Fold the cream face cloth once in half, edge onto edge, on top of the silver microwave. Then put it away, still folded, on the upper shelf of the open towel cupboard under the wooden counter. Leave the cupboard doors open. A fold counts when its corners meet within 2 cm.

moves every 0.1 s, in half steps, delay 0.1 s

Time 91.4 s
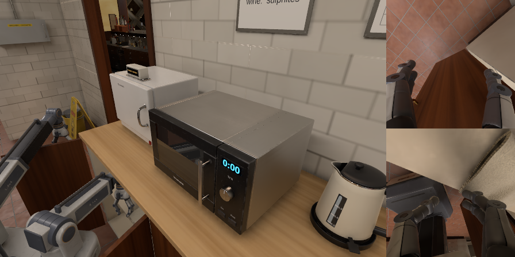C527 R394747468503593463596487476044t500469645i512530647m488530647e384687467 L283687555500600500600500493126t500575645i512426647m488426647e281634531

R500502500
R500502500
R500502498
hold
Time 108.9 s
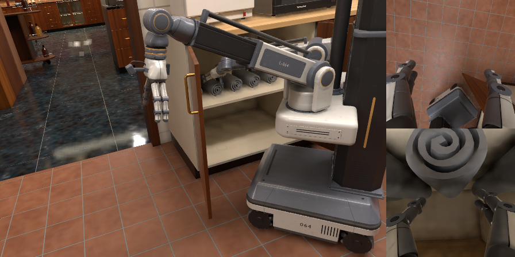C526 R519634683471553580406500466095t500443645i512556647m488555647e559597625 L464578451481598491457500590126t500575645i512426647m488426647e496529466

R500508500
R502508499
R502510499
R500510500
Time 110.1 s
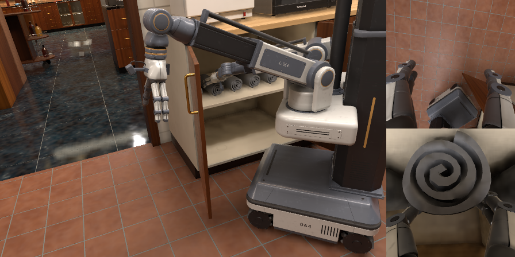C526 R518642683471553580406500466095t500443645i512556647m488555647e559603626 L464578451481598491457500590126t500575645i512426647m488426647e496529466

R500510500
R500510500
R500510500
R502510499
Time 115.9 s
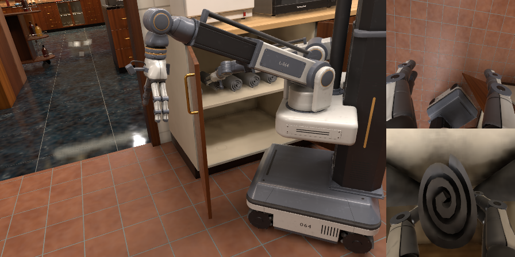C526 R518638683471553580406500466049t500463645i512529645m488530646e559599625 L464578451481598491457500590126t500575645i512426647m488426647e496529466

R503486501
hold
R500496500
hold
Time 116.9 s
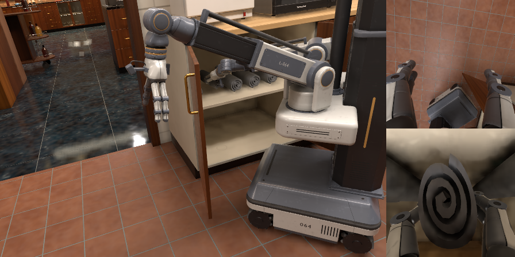C526 R519636681472554579407504465049t500463645i512529645m488530646e559597623 L464578451481598491457500590126t500575645i512426647m488426647e496529466

R505472447500496477500
R508466441498494473500
R509462439498494473500t500534489i500477494
R511460440498494473500
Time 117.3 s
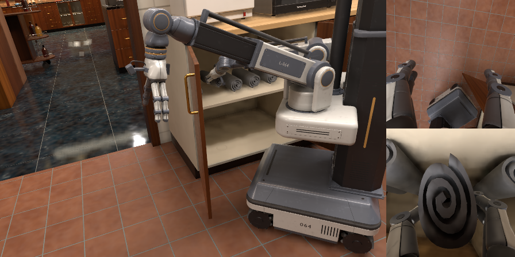C526 R520630670479559578410519461049t500463645i512529645m488530646e557589614 L464578451481598491457500590126t500575645i512426647m488426647e496529466

R512458442498492473500
R514458441496490472500
R516458440494490472500
R516456440494490472500
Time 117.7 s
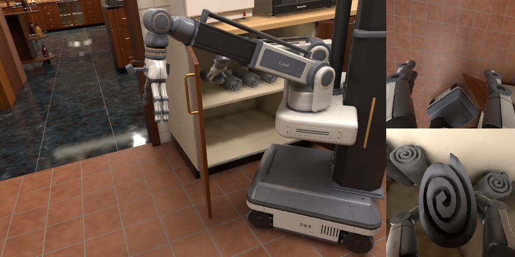C526 R522622657487565575418535455049t500464645i512529646m488530646e555581606 L464578451481598491457500590126t500575645i512426647m488426647e496529466

R518456440494490474500
R519458437493490475500
R522460436493488475500
R522462436491488476500
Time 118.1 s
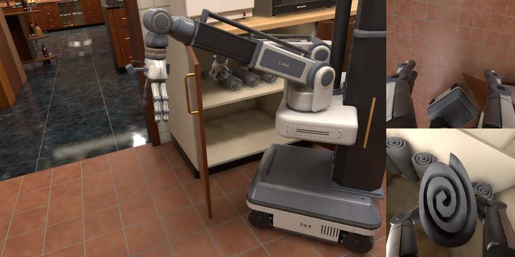C526 R526614644494571570430547446049t500464645i512529646m488530646e555572598 L464578451481598491457500590126t500575645i512426647m488426647e496529466

R524464435489486476500
R524468433489486476500
R524474433489486476500
R524478433488486479500
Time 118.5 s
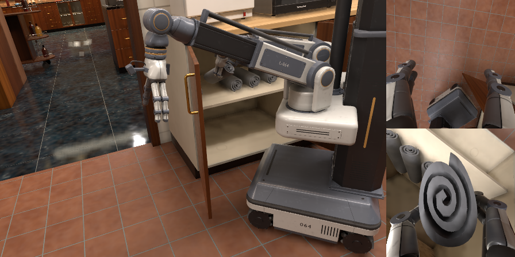C526 R531607630499577564445553436049t500464645i512529646m488530646e556564590 L464578451481598491457500590126t500575645i512426647m488426647e496529466

R524484435488484479500
R522492436486484480500
R521500438486484480500
R520506441486484480500
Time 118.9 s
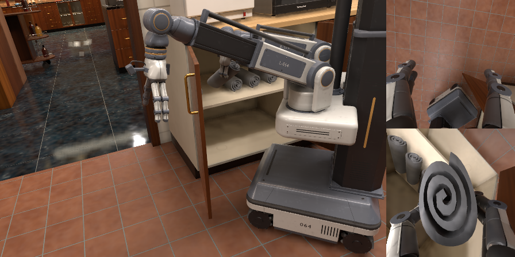C526 R536605616504582557461554425049t500464645i512529646m488530646e557561583 L464578451481598491457500590126t500575645i512426647m488426647e496529466

R520514445486484480500
R517522450484484480500
R516530458485482482500
R514536465485482482500
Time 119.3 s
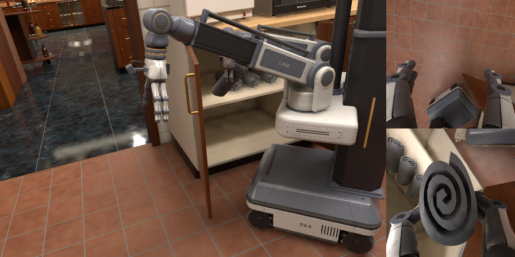C526 R539609604510587549478550416049t500464645i512529646m488530646e558562579 L464578451481598491457500590126t500575645i512426647m488426647e496529466

R511542472485484482500
R508548477484484480500
R508554486484484480500
R508558493485484482500
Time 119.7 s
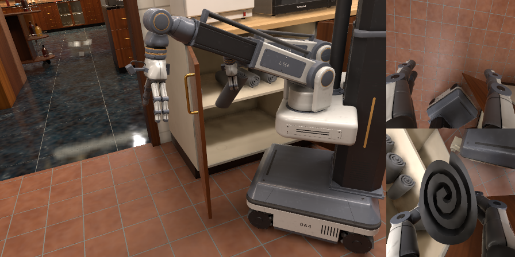C526 R542620598517590540496542409049t500464645i512529646m488530646e556569579 L464578451481598491457500590126t500575645i512426647m488426647e496529466

R506560500485484482500
R505562507485482482500
R503564514484484480500
R503564518484484480500
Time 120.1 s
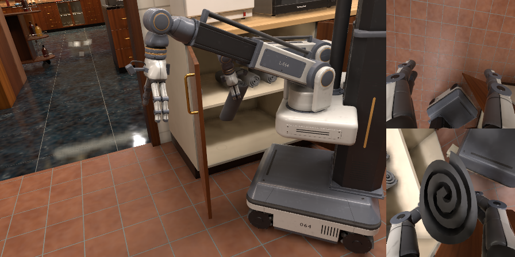C526 R543633598525591533512531406049t500464645i512529646m488530646e552580583 L464578451481598491457500590126t500575645i512426647m488426647e496529466

R502564523485484482500
R504562526485484482500
R503560531483484483500
R504558533483484483500
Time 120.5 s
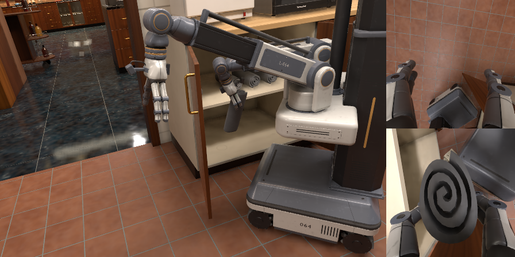C526 R544648603534590525526517405049t500464645i512529646m488530646e547591590 L464578451481598491457500590126t500575645i512426647m488426647e496529466

R503552531485486484500
R504542526487490488500
R503528520490492491500
R502516512493494494500
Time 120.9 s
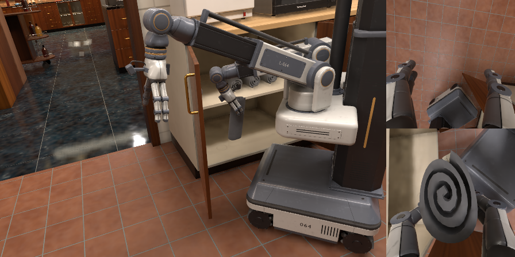C526 R545659609542589519536503407049t500464645i512529646m488530646e544600597 L464578451481598491457500590126t500575645i512426647m488426647e496529466

R500506506
hold
hold
R502496499
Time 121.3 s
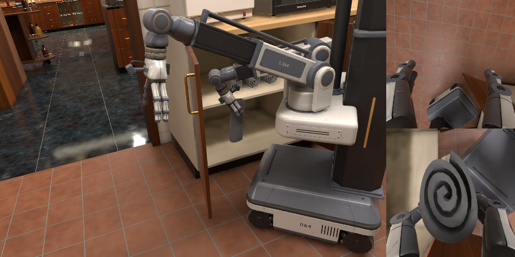C526 R545660610543588518538500407049t500464645i512529646m488530646e543601598 L464578451481598491457500590126t500575645i512426647m488426647e496529466

hold
R500502500 L503502501
R500510500e498514501 L503512501e500516500
R500522500e500524500 L500524500e499528498
R502532499e501534502 L500532500e498536501
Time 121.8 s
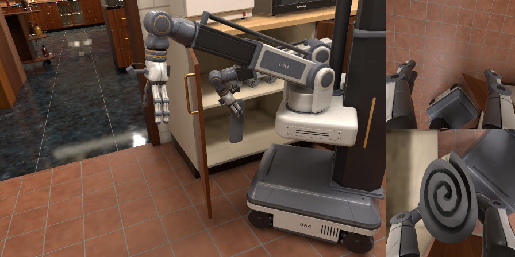C526 R545663610543588518538500407049t500464645i512529646m488530646e543604598 L464581451481598491457500590126t500575645i512426647m488426647e496532466

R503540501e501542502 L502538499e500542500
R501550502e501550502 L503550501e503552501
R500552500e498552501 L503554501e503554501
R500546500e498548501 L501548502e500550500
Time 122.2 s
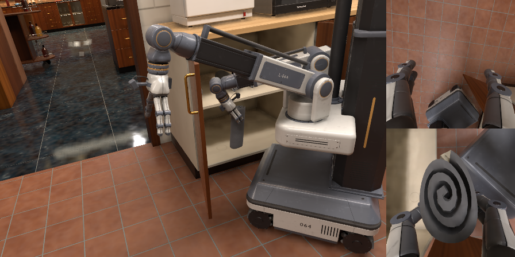C526 R545674610543588518538501407049t500464645i512529646m488530646e543614598 L464591451481598491457500590126t500575645i512426647m488426647e496542466

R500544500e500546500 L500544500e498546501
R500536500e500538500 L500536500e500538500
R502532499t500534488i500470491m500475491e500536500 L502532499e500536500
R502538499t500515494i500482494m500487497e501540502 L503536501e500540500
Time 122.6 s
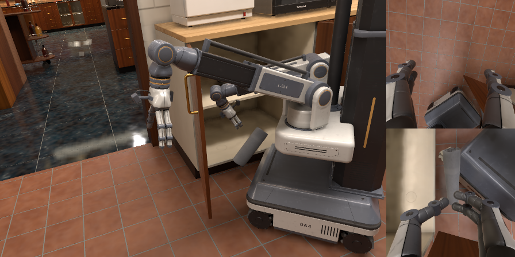C526 R545683610543588518538501407000t500495635i512508640m488504638e543623598 L464600451481598491457500590126t500575645i512426647m488426647e496551466

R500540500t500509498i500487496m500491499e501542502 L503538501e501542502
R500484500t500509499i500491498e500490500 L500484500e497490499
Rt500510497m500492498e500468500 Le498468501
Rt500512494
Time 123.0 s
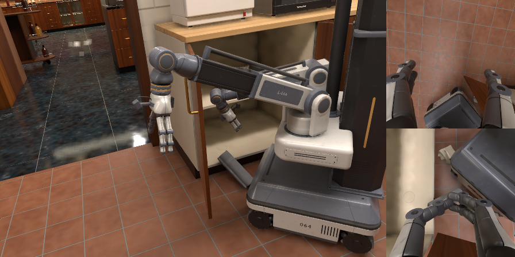C526 R545682610543588518538501407000t500497638i512502641m488503640e543623598 L464600451480598491457500590126t500575645i512426647m488426647e496551466

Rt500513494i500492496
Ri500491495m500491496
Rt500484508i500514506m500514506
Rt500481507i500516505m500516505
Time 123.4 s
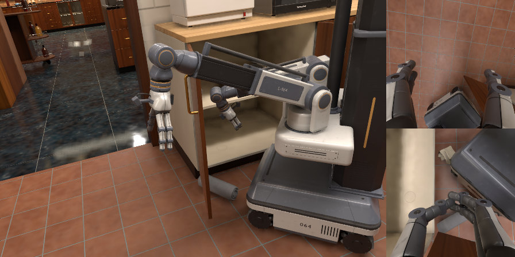C526 R545683610543588518538500407000t500498639i512504642m488504642e543623598 L464601451481598491457500590126t500575645i512426647m488426647e496551466

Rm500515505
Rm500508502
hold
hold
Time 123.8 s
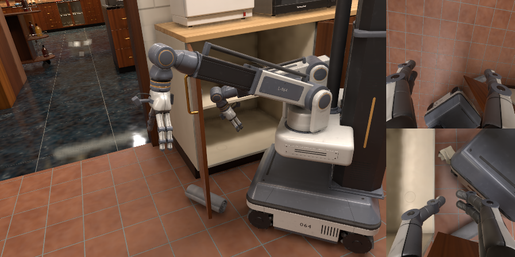C526 R545683610543588518538500407021t500481645i512519646m488518647e543623598 L464601451481598491457500590126t500575645i512426647m488426647e496551466

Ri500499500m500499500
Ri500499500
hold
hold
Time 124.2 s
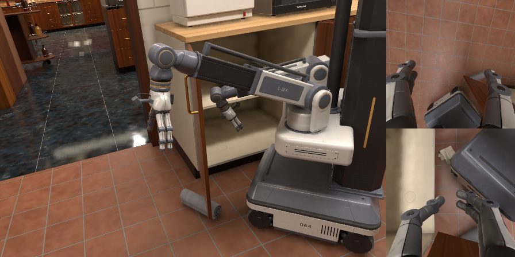C526 R545683610543588518538500407021t500480645i512518646m488518647e543623598 L464601451481598491457500590126t500575645i512426647m488426647e496551466

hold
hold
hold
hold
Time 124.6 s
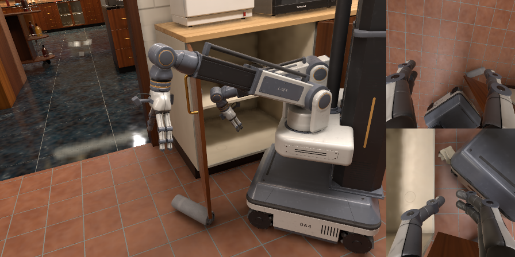C526 R545683610543588518538500407020t500480645i512518646m488518647e543623598 L464601451481598491457500590126t500575645i512426647m488426647e496551466

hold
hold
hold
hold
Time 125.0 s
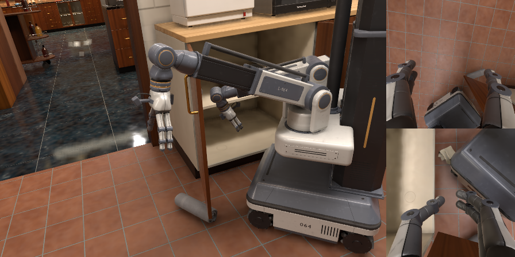C526 R545683610543588518538500407020t500480645i512518646m488518647e543623598 L464601451481598491457500590126t500575645i512426647m488426647e496551466

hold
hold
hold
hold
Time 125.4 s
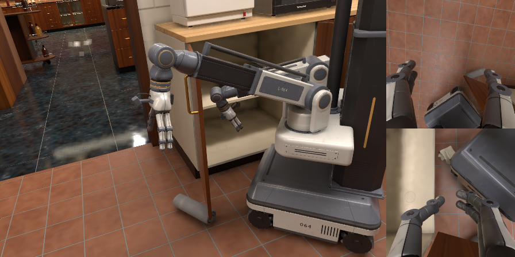C526 R545683610543588518538500407020t500480645i512518646m488518647e543623598 L464601451481598491457500590126t500575645i512426647m488426647e496551466

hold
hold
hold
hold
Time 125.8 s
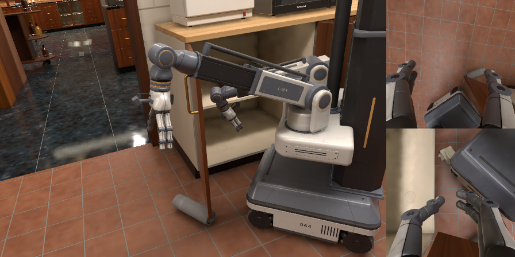C526 R545683610543588518538500407020t500480645i512518646m488518647e543623598 L464601451481598491457500590126t500575645i512426647m488426647e496551466

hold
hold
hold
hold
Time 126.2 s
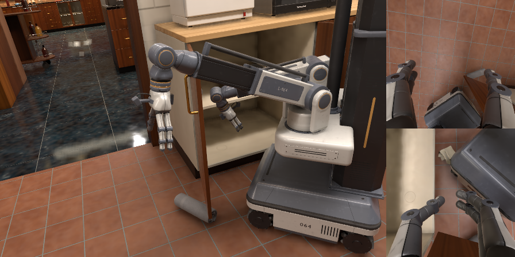C526 R545683610543588518538500407020t500480645i512518646m488518647e543623598 L464601451481598491457500590126t500575645i512426647m488426647e496551466

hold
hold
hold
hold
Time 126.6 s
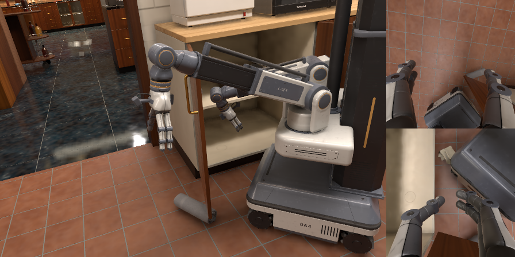C526 R545683610543588518538500407020t500480645i512518646m488518647e543623598 L464601451481598491457500590126t500575645i512426647m488426647e496551466

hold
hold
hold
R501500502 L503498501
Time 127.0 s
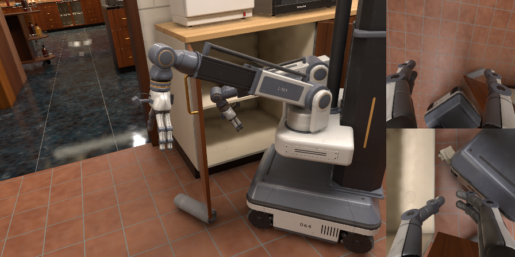C526 R545683610543588518538500407020t500480645i512518646m488518647e543623598 L464601451481598491457500590126t500575645i512426647m488426647e496551466

R501508502e500510500 L503506501e500510500
R500518500e500520500 L502518499e500520500
R502530499e500530500 L500528500e500532500
R502538499e502540499 L501538502e500540500
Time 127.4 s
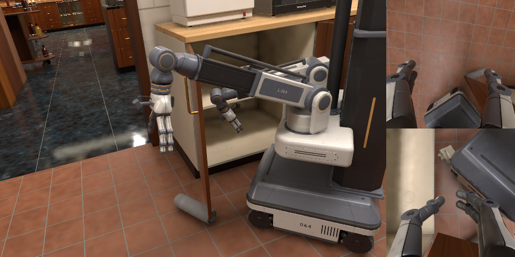C526 R545687610543588518538501407020t500480645i512518646m488518647e543627598 L464605451481598491457500590126t500575645i512426647m488426647e496555466

R500546500e500546500 L501546502e501548502
R500544500e500546500 L502544499e500546500
R500542500e500544500 L502540499e500544500
R500542500e500544500 L503540501e500544500
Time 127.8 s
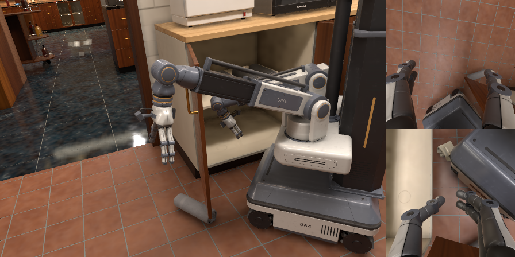C526 R545697610543588518538501407020t500480645i512518646m488518647e543637598 L464615451481598491457500590126t500575645i512426647m488426647e496565466

R500540500e500542500 L501540502e500542500
R503534501e500536500 L501532502e500536500
R503538501e500540500 L500536500e500540500
R500542500e500546500 L502542499e500546500
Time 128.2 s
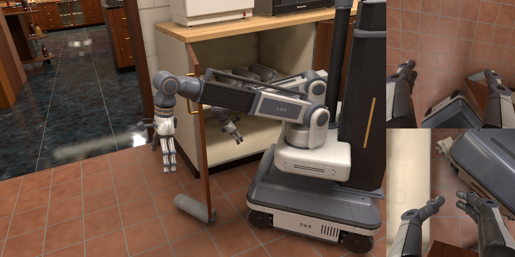C526 R545706610543588518538501407020t500480645i512518646m488518647e543645598 L464623451481598491457500590126t500575645i512426647m488426647e496574466

R500544500e498546501 L502544499e500546500
R500542500e500544500 L503540501e500544500
R500538500e500540500 L501536502e500540500
R500540500e500542500 L500538500e500542500
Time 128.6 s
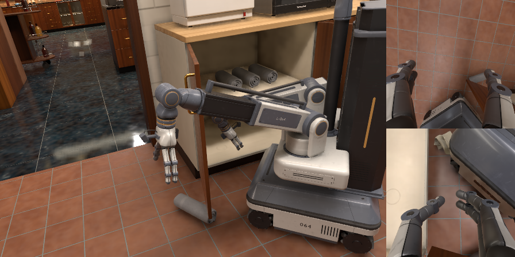C526 R545715610543588518538501407020t500480645i512518646m488518647e543654598 L464632451481598491457500590126t500575645i512426647m488426647e496583466

R500542500e500544500 L500540500e500544500
R501542502e500544500 L502542499e500546500
R501544502e500546500 L503544501e500548500
R500542500e500544500 L501542502e500544500
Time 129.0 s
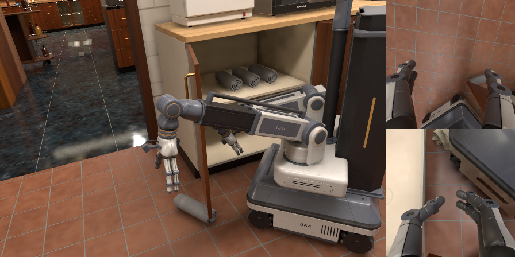C526 R545724610543588518538501407020t500480645i512518646m488518647e543664598 L464642451481598491457500590126t500575645i512426647m488426647e496592466

R500534500e500536500 L500534500e500536500
R502524499e502528499 L500524500e500528500
R502514499 L502512499
hold
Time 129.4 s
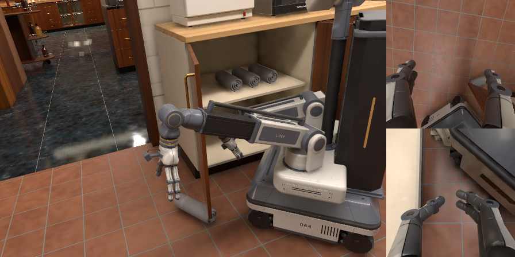C526 R545730610543588518538500407020t500480645i512518646m488518647e543670598 L464648451481598491457500590126t500575645i512426647m488426647e496598466

hold
hold
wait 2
L501506508502500499500t500492500i500509500m500509500
L501518515504500499500t500488500i500512500m500512500
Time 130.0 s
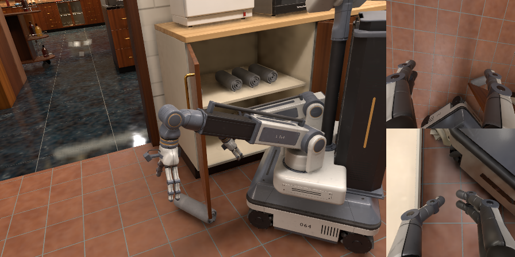C526 R545730610543588518538501407020t500480645i512518646m488518647e543670598 L464648451481598491457500590126t500575645i512426647m488426647e496599466

L503536525508500499500t500489500i500511500m500511500
L506552532512500498500t500491499i500511499m500511499
L508566542514500497500t500493500i500511500m500511500
L508574548516500496500t500494500i500511500m500511500
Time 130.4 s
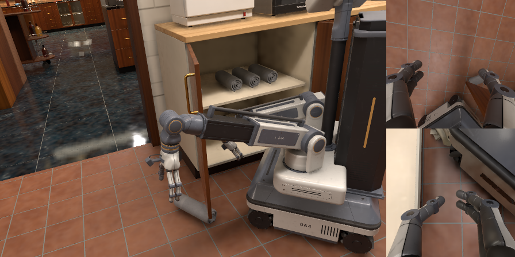C526 R545730610543588518538501407020t500480645i512518646m488518647e543670598 L465657457482598498457494590102t500561646i512441647m488441647e497608468

L507578553518502495500t500494500i500512500m500512500
L507580553518502495500t500493500i500512500m500512500
L507580551518500495500t500493500i500512500m500512500
L509580550518500495500t500492500i500512500m500512500
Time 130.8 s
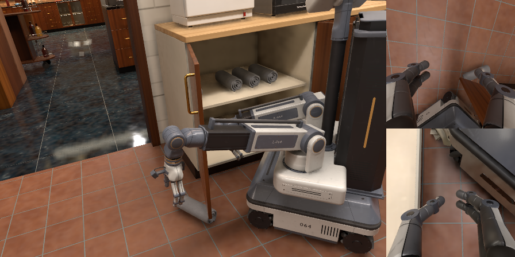C526 R545730610543588518538501407020t500480645i512518646m488518647e543670598 L466674468486599510458485589081t500554646i512455647m488455647e497622472

L507580551518500497500t500491500i500512500m500512500
L507578551518500497500t500491500i500512500m500512500
L507578551518500495500t500491500i500512500m500512500
L509580550518500495500t500491500i500512500m500512500
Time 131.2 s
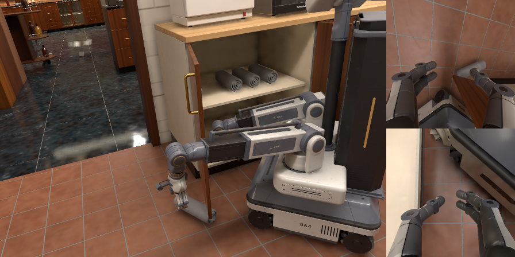C526 R545730610543588518538500407020t500480645i512518646m488518647e543670598 L468691479489597522457475587058t500544646i512469647m488469647e497637475

L509580552518500495500t500488500i500512500m500512500
L507580551518500495500t500488500i500511500m500511500
L507580551518500495500t500488500i500506500m500506500
L507580551518500495500t500487500i500505500m500505500
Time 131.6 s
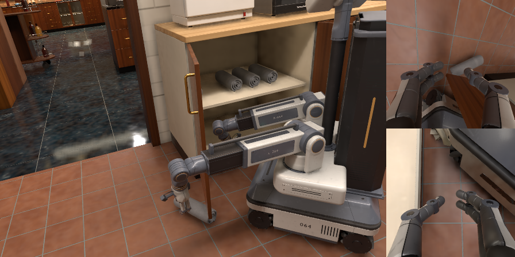C526 R545730610543588518538500407020t500480645i512518646m488518647e543670598 L469709490493594534456466583032t500531646i512482647m488482647e497654478

L509578550518502497500t500487500i500502500m500502500
L509578550518502497500t500492498i500507498m500507498
L507580551518500495500t500497500i500501500m500501500
L507580551518500495500t500498500
